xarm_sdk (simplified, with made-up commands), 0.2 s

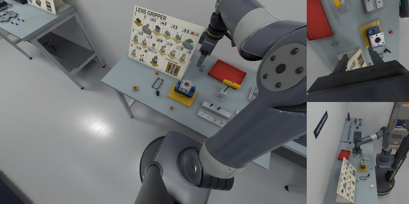R 475 194 211, -1 0 -100, -100 4 1, 65. Base. Head 30 64. Camera -6 185 611, 38 22 -90, 50 -87 0
arm.set_servo_cartesian([475.1, 193.9, 211.4, 179.6, 0.0, -92.4])
arm.set_gripper_position(499)
base.move(0.0, 0.0, 0.0)
head.move(30.1, 64.1)

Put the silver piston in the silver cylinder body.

arm.set_servo_cartesian([519.2, 187.7, 237.9, 179.7, -0.3, -93.9])
base.move(-0.1, 0.1, 0.0)
head.move(30.0, 64.0)
